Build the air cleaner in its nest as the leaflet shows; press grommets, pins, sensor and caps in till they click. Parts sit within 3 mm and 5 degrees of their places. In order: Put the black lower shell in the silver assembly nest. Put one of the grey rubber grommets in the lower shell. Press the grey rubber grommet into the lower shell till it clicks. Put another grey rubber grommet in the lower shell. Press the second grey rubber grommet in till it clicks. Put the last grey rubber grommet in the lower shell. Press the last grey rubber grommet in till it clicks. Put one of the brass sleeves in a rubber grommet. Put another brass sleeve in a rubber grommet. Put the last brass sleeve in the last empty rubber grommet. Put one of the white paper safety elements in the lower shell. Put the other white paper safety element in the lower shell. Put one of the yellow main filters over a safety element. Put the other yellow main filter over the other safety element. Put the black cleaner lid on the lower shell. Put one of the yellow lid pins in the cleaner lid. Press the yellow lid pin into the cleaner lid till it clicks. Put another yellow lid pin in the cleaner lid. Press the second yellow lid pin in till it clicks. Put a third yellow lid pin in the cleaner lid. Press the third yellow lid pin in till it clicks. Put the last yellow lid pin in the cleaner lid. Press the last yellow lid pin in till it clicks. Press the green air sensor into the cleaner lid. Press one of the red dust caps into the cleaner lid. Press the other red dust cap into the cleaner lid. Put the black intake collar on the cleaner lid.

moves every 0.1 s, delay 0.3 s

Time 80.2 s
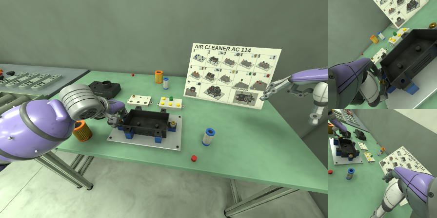C542 R590555310500600500457500590096t515488623i523606624m506606625r490541566e628530224 L455593331486599507476503403004t518467606i518441608m507455562r490457556e396565261 E500541

Lt500498499i501503499
Lt500501500i500501500
Li500499500
Lt500502500i500498500
Lt500502500i500498499
Lt500503500i500497500
Lt500504500i499495500m500501504r500501504
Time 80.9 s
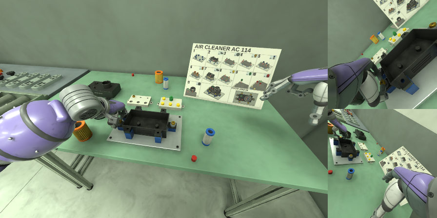C542 R590555310500600500457500590096t515488623i523606624m506606625r490541566e628530224 L455593331486599507476503403006t518468606i518440608m507455562r490457556e396565261 E500541

Lm500502507r500502506
Lm500502508r500503507
Lm500500506r500501505
Lm499499505r500500504
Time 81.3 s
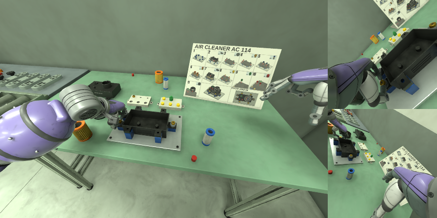C542 R590555310500600500457500590096t515488623i523606624m506606625r490541566e628530224 L455593331486599507476503403011t518472606i518435608m507456565r490458558e396565261 E500541

Lt499500500
Lm500500502
hold
hold
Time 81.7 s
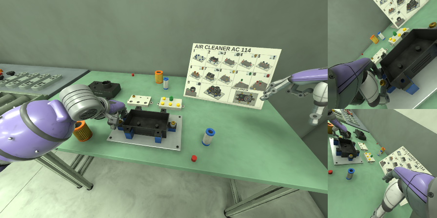C542 R590555310500600500457500590096t515488623i523606624m506606625r490541566e628530224 L455593331486599507476503403013t518473606i517434608m506456573r490459565e396565261 E500541

L500492500
L498484499500502500500
L490478496500506500500
L481478493500510500500
L474482490500512500500
